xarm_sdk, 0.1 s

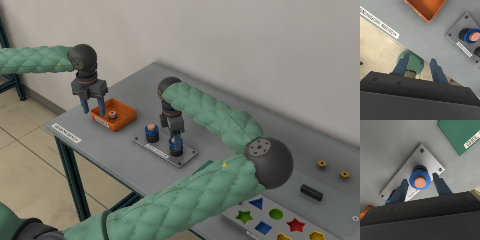R 666 -330 64, 0 0 -100, -85 -53 0, 62. L 636 -50 164, 0 0 -100, 0 -100 0, 52. Camera -425 -770 1042, 74 29 -60, 31 -95 -6
right.set_servo_cartesian([665.9, -329.7, 64.5, 179.9, 0.1, -58.0])
right.set_gripper_position(477)
left.set_servo_cartesian([636.1, -50.0, 164.5, -179.9, 0.2, -0.1])
left.set_gripper_position(404)

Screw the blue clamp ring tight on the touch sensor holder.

right.set_servo_cartesian([666.0, -329.5, 63.7, 179.9, 0.2, -30.0])
left.set_servo_cartesian([636.2, -50.1, 164.3, -179.9, 0.2, -0.2])
